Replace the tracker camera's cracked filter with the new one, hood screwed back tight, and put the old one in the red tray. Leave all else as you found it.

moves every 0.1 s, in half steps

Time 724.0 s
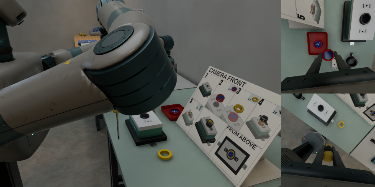C521 R484570407500600500571500429029e499518325 L529605500500600501410501457051e466546558

L435470372498512502500e542476460
L435474372498512502500
L435478372498512502500
L433484371500512502500
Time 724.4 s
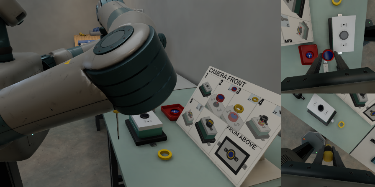C521 R484570407500600500571500429029e500518325 L518600480500600500407500463051e473542551

L437496378500512502500
L444508390500512500500
L457518416498510500500e541498451
L471522445
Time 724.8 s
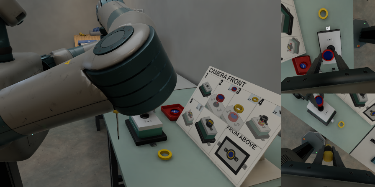C521 R484570407500600500571500429029e500518325 L509601461500600501405501469051e482540541

L485516470
L491508487
hold
hold
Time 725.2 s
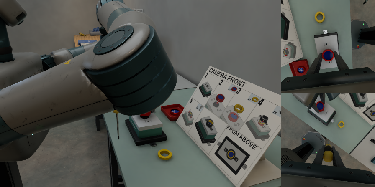C521 R484570407500600500571500429029e499518325 L507603458500600500404500470051e483540539

hold
L498502500
L500504500
L500508500
L500510500
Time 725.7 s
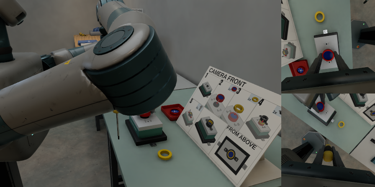C521 R484570407500600500571500429029e499518325 L507604458500600500404500470051e483541539

L498512500
L498514500
L498512500
L498508500
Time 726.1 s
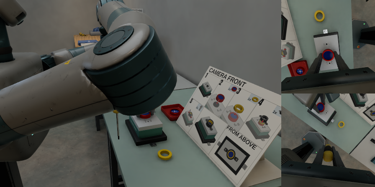C521 R484570407500600500571500429029e499518325 L507606458500600500404500470051e484542539

L498504500
hold
hold
L498500500500500500524
hold
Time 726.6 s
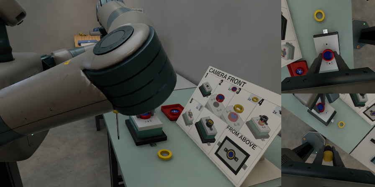C521 R484570407500600500571500429029e499518325 L507607458500600500404500470051e484542539

hold
hold
L496494498
L496488498
L499474494
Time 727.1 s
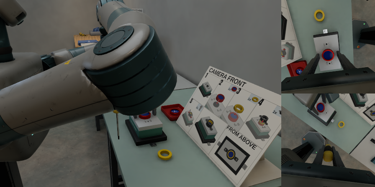C521 R484570407500600500571500429029e499518325 L507607458500600500404500470075e483542539

L503458486
L513452465
L524458438
L536480411e552480414
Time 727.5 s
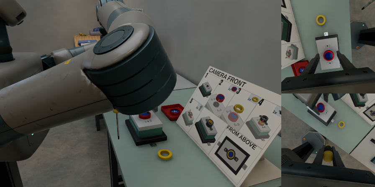C521 R484570407500600500571500429029e499518325 L509600454500600500404500470075e486539535

L544506390
L549528380
L550540374
L547548378
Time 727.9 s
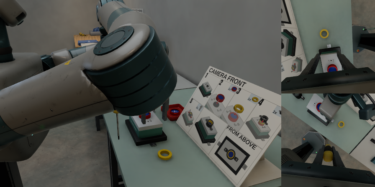C521 R484570407500600500571500429029e499518325 L517603435499600500404499470075e496539517

L545552386
L537552405e535528407
L528544430e525524428
L518532457
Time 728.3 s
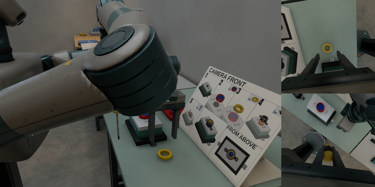C521 R484570407500600500571500429029e499518325 L524611418499600501404499470075e503543500

hold
L501506494
hold
hold
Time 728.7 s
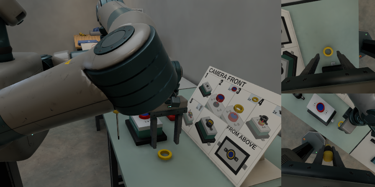C521 R484570407500600500571500429029e500518325 L525614415500600500404500470075e504544498

hold
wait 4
L500498502
hold
hold
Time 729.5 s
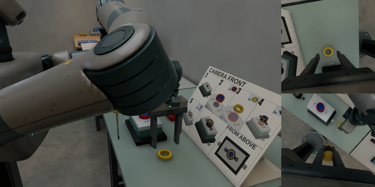C521 R484570407500600500571500429029e500518325 L525614416500600500404500470075e504544498

L498498502
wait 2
L496512500
L496528500
L496548500
